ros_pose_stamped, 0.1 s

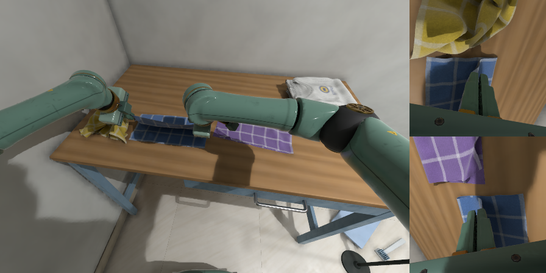R 580 -3 863, 50 -5 -86, -85 15 -50, 2. L 628 274 865, 49 -6 -87, 86 -15 49, 2. Base. Head 0 50. Camera 179 0 1285, 64 0 -77, 0 -100 0
right_pose: {position: {x: 0.5799, y: -0.0033, z: 0.8629}, orientation: {x: -0.625, y: 0.736, z: -0.187, w: 0.182}}
right_gripper: {position: 0.0018}
left_pose: {position: {x: 0.6282, y: 0.2738, z: 0.8650}, orientation: {x: 0.740, y: 0.623, z: 0.173, w: 0.186}}
left_gripper: {position: 0.0017}
base: {forward: 0.0000, left: 0.0000, turn_left: 0.000}
head: {pan: -0.001, tilt: 0.874}

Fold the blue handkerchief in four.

right_pose: {position: {x: 0.5651, y: -0.0001, z: 0.8472}, orientation: {x: -0.623, y: 0.733, z: -0.198, w: 0.188}}
right_gripper: {position: 0.0000}
left_pose: {position: {x: 0.6125, y: 0.2770, z: 0.8482}, orientation: {x: 0.738, y: 0.622, z: 0.179, w: 0.192}}
left_gripper: {position: 0.0000}
base: {forward: -0.0001, left: 0.0000, turn_left: 0.000}
